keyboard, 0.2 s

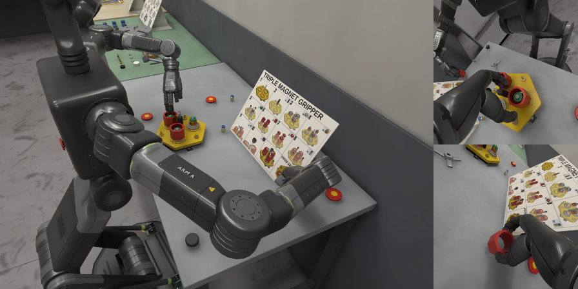R 233 708 590, 1 100 0, -18 0 98, 53, tips 15 12 124, 24 80 125, 7 81 125, -10 40 60, -21 40 55. L -197 643 1021, 1 100 0, -7 0 100, 68, tips 15 -5 124, 24 -88 125, 6 -88 125, -10 -40 65, -22 -40 57. Base. Camera 1597, 0 65 76, 100 0 0

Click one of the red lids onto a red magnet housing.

R> a28 r15 w35 e1 x15 thumb -1 1 -1 ring 0 0 -1 little 0 0 -1 L> d13 r14 w20 q5 x1 little 0 0 1
